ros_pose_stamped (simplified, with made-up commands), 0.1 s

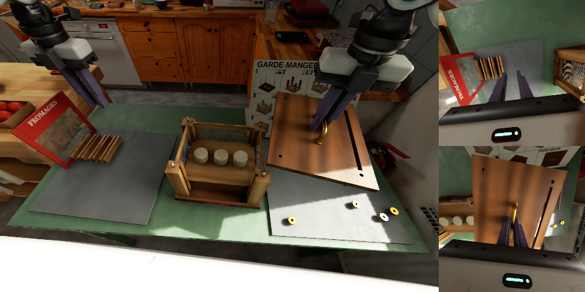R 458 -213 255, 0 0 -100, -19 -98 0, 9. L 507 411 237, 0 0 -100, -1 -100 0, 27. Base. Head 6 53. Camera 144 7 548, 60 6 -80, 10 -99 0
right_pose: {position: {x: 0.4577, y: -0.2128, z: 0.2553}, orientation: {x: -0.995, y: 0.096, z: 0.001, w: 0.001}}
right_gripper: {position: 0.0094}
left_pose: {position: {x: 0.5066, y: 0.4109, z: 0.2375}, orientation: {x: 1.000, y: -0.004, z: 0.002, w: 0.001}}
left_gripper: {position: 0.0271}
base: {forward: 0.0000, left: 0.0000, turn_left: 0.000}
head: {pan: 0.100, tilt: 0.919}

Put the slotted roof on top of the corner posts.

right_pose: {position: {x: 0.4542, y: -0.1881, z: 0.2573}, orientation: {x: -0.987, y: 0.161, z: 0.002, w: 0.005}}
right_gripper: {position: 0.0001}
left_pose: {position: {x: 0.5063, y: 0.4110, z: 0.2375}, orientation: {x: 1.000, y: -0.004, z: 0.002, w: 0.002}}
head: {pan: 0.099, tilt: 0.919}
